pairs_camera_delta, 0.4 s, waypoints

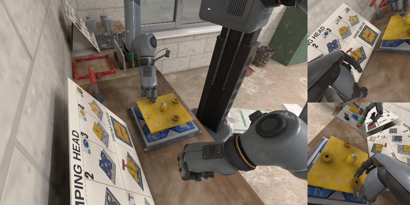R -10 -19 719, -1 75 66, 5 66 -75, 10, tips 13 27 123, 25 62 124, 6 44 64, -13 42 56. L 103 173 426, -2 75 66, 97 17 -16, 24, tips 17 -19 124, 26 -74 125, 6 -44 75, -13 -41 66. Camera 1324, 2 -75 -66

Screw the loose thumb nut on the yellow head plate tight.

R: position x=+2 y=-2 z=+1 rotation rx=-0.6 ry=+23.7 rz=+21.4 grip=-10 thumb thumb_x=+9 thumb_y=+17 thumb_z=-4 index index_x=-1 index_y=-14 index_z=-5 middle middle_x=+0 middle_y=+0 middle_z=+0 ring ring_x=+0 ring_y=+0 ring_z=+0 | L: position x=+1 y=+1 z=+0 rotation rx=-0.2 ry=+0.1 rz=+0.3 grip=+1 thumb thumb_x=+0 thumb_y=+0 thumb_z=+0 index index_x=+0 index_y=+1 index_z=+0 middle middle_x=+0 middle_y=+0 middle_z=+0 ring ring_x=+0 ring_y=+0 ring_z=-1
